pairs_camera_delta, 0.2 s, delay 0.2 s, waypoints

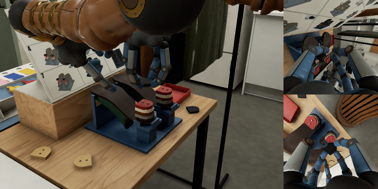R 11 -43 816, 1 90 44, -56 36 -74, 37, tips 0 -28 178, 28 0 179, 0 29 178, -29 0 178. L -126 -113 884, 46 22 86, -34 -85 39, 110, tips 0 20 179, 20 0 179, 0 -110 179, -20 0 179. Camera 529, -1 -90 -44

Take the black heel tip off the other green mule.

R: position x=+9 y=-3 z=+9 rotation rx=-0.2 ry=-0.1 rz=-0.3 grip=-14 thumb thumb_x=+0 thumb_y=+14 thumb_z=-7 index index_x=-23 index_y=+2 index_z=-12 middle middle_x=+0 middle_y=-22 middle_z=-11 ring ring_x=+24 ring_y=+1 ring_z=-13 | L: position x=+0 y=+0 z=+0 grip=-50 thumb thumb_x=+0 thumb_y=+19 thumb_z=+0 index index_x=+20 index_y=+0 index_z=+0 middle middle_x=+0 middle_y=+68 middle_z=+1 ring ring_x=-20 ring_y=+0 ring_z=+0
